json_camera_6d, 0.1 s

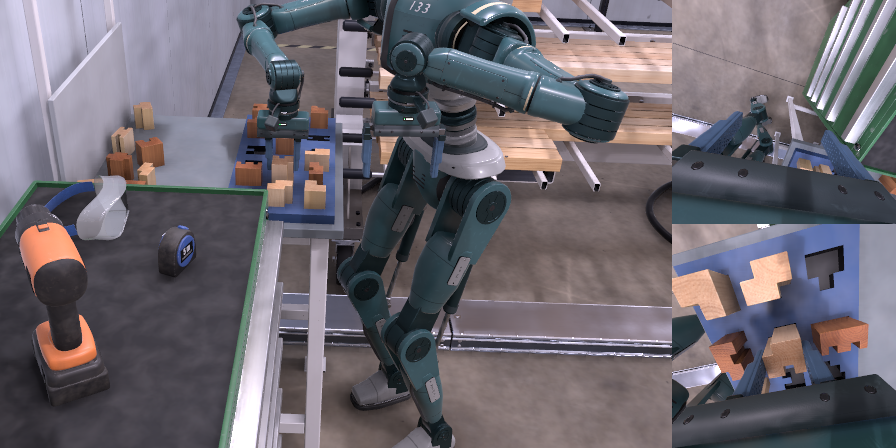R -120 -133 1667, -5 86 51, -100 -4 -3, 47. L 114 -97 1310, -5 85 52, -100 0 -9, 110. Base. Camera 825, 4 -85 -52
{"right": {"position": [-0.120, -0.133, 1.667], "rotation": [0.004, 0.511, -0.860, -0.999, -0.038, -0.027], "gripper": 0.047}, "left": {"position": [0.114, -0.097, 1.310], "rotation": [0.078, 0.521, -0.850, -0.996, 0.002, -0.090], "gripper": 0.110}, "base": [0.000, 0.000, 0.000]}

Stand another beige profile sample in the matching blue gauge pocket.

{"right": {"position": [-0.120, -0.131, 1.668], "rotation": [0.004, 0.511, -0.860, -0.999, -0.037, -0.027], "gripper": 0.043}, "left": {"position": [0.114, -0.097, 1.310], "rotation": [0.078, 0.521, -0.850, -0.996, 0.002, -0.090], "gripper": 0.110}, "base": [0.000, 0.000, 0.000]}
